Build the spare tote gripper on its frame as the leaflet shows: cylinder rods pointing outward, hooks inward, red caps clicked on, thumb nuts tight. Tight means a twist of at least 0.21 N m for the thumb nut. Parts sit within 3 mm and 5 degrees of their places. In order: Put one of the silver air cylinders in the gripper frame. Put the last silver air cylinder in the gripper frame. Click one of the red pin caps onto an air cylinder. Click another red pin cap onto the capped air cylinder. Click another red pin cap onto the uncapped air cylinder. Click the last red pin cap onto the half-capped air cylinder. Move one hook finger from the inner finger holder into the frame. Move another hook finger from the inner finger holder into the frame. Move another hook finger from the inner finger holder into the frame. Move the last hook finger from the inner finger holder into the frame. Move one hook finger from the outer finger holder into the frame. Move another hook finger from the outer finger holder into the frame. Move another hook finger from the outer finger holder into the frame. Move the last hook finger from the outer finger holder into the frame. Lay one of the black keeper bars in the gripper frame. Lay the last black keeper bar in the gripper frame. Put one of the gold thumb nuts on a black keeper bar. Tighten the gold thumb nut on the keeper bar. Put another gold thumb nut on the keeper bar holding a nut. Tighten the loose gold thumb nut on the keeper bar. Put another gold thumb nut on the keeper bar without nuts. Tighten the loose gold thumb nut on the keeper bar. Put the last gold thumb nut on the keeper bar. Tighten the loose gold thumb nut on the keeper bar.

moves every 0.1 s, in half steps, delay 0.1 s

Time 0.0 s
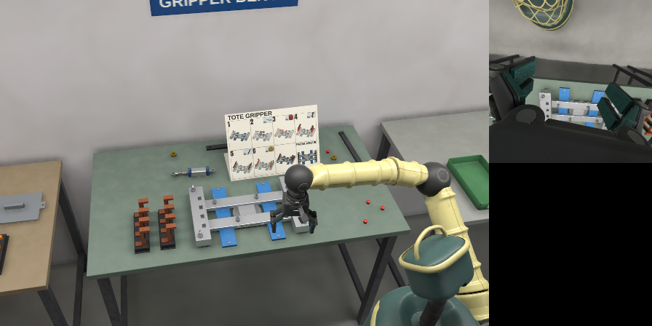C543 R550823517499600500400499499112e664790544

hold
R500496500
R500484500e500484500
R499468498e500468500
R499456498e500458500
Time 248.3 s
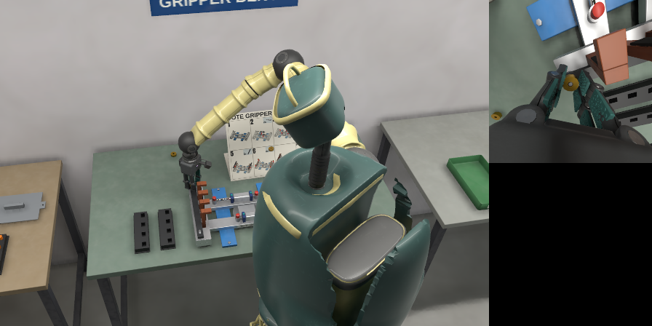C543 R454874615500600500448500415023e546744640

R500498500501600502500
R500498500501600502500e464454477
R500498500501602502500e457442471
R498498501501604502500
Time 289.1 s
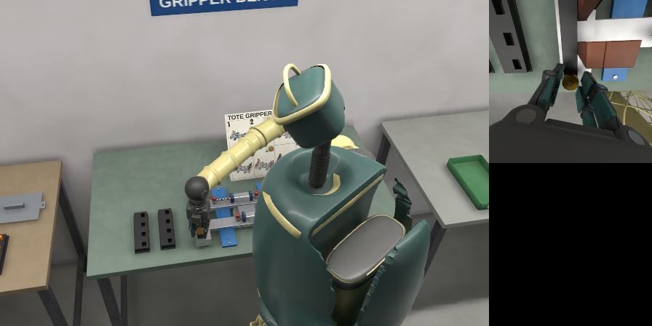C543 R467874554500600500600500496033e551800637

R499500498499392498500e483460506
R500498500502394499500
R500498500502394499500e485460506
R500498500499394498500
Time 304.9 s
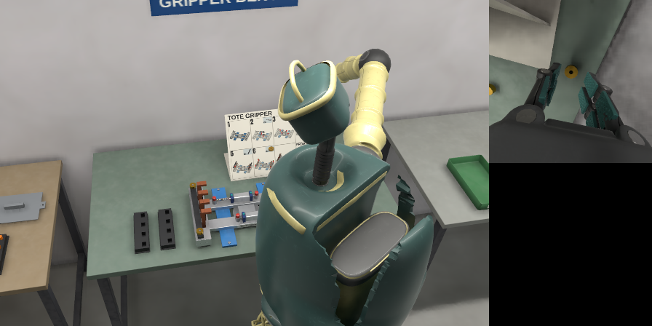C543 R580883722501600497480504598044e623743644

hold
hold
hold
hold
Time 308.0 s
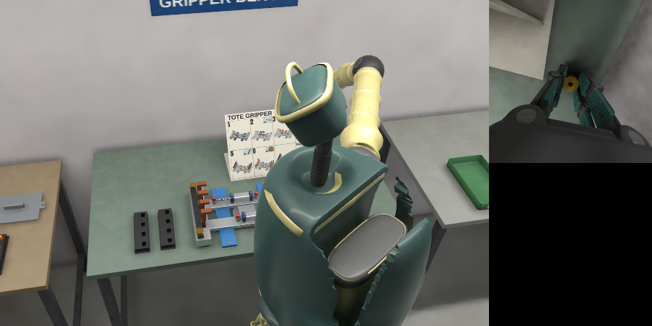C543 R580892721500600497480503598023e620751646

hold
hold
hold
R499474498
R499450498e512468493
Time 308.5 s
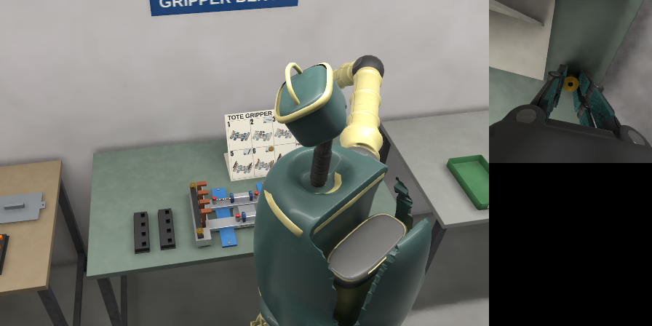C543 R580892721500600497480503598023e620751646

R501442497e514466493
R500452496499500498500e511478496
R499472498e507492497
hold
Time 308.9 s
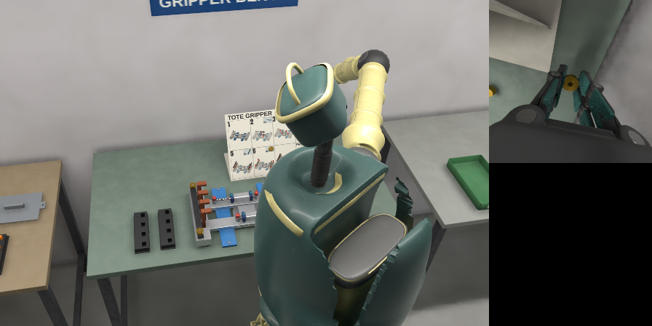C543 R580882721500600497480503598023e623744644

hold
hold
R501474497
R501448497
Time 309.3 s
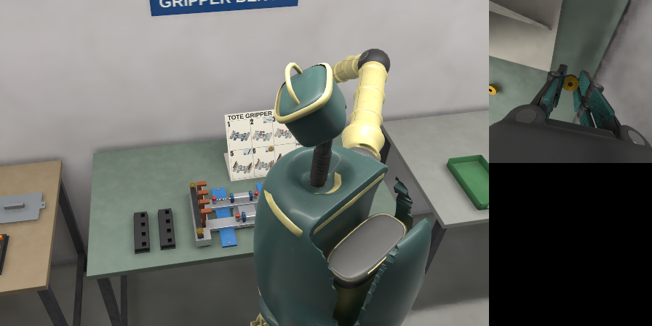C543 R579881721501600497480504598023e623743644

R501426497
R501410497
R499392496e531450480
R499380496
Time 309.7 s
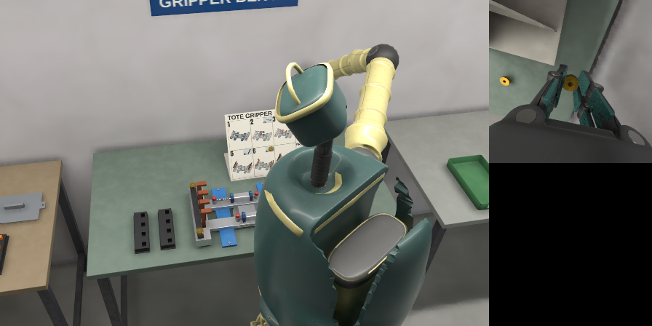C543 R580866721500600497480503598023e630736640

R499376496
R498380494
R496388495e518462480
R496398495
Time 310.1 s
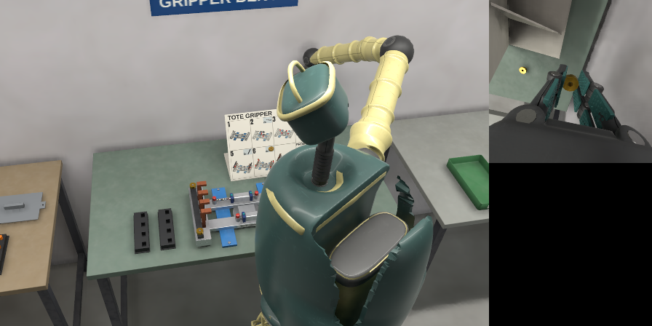C543 R580841721500600497480503598023e638724634

R494412489
R492424479
R490442463
R487456447
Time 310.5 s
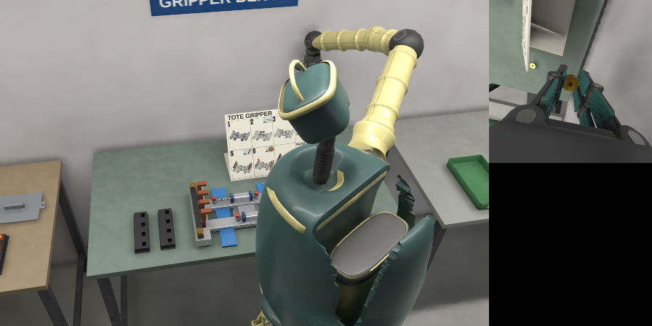C543 R579821720500600497480503598023e643715629

R482470434499492498500
R480484424499482498500e533496479
R479498420498470501500e535504480
R479506420498460501500e539514483
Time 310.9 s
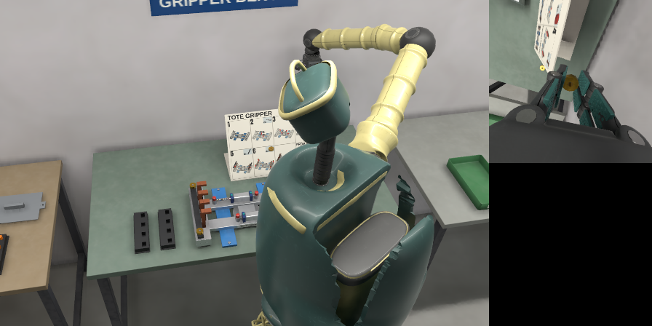C543 R576814706501600498473503596023e650711623

R477510417498452501500
R479512414498444501500
R478516406498432501500
R477518400498420501500
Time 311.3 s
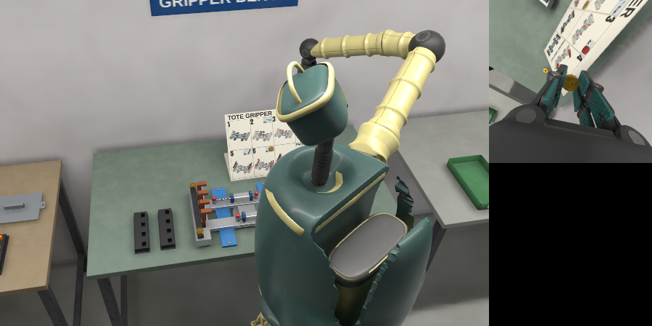C543 R571816688501600498441502580023e658712619

R475526392498410501500e527508486
R473534388497402503500e497468486
R474548390496398501500e492478495
R474564395498396501500e501520508
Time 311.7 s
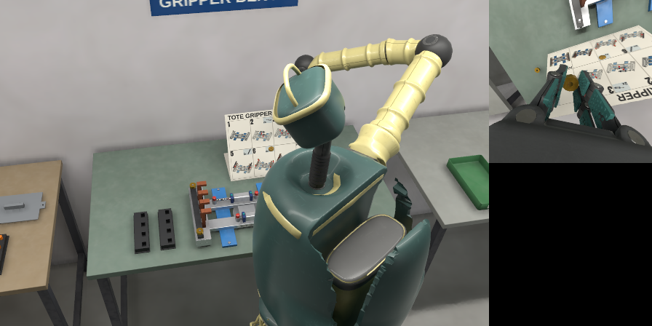C543 R565821664501600499403501525023e662712616

R477582408498396501500
R480592422498400501500
R483592444499416503500
R488586462501432502500e492564529
